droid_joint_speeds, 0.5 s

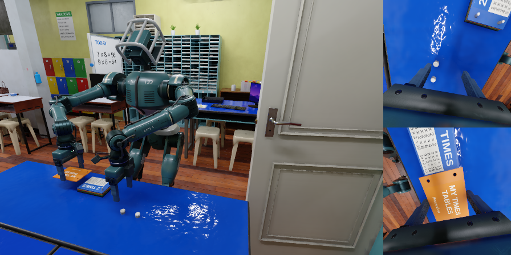R joints 75 27 -87 81 -103 84 -38, 517 -123 62, 1 0 -100, 100 5 1, 89. L joints 87 27 -104 68 93 -75 -47, 567 179 71, 0 0 -100, -100 -4 0, 74. Torso joints 352. Base. Camera 1062 596 540, -90 -28 -33, -30 95 1

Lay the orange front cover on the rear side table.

[-0.01, 0.38, 0.03, 0.10, 0.05, -0.03, -0.28, 0.23, 0.01, -0.23, 0.02, 0.11, -0.04, -0.04, 0.35, 0.21, -0.010, 0.000, 0.000, 0.000]
